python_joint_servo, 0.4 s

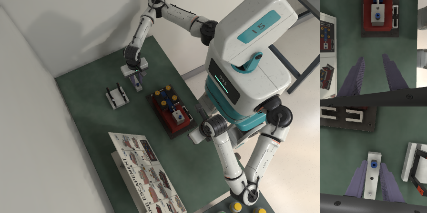R joints 79 69 -82 113 85 -89 -45, 408 -333 879, 0 0 -100, 100 -2 0, 28. L joints 69 34 -40 128 -83 115 -173, 334 106 1034, 4 -27 -96, -99 -15 0, 40. Torso joints 339. Base. Camera 632 372 2118, -19 -38 -91, -88 48 -1
right.servo_j([1.375, 1.210, -1.427, 1.971, 1.492, -1.561, -0.791])
right.gripper.move(0.028)
left.servo_j([1.211, 0.586, -0.693, 2.231, -1.443, 2.003, -3.011])
left.gripper.move(0.040)
torso.move(0.339)
base.move(0.000, 0.000, 0.000)

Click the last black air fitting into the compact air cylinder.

right.servo_j([1.357, 1.204, -1.434, 1.969, 1.475, -1.542, -0.786])
right.gripper.move(0.031)
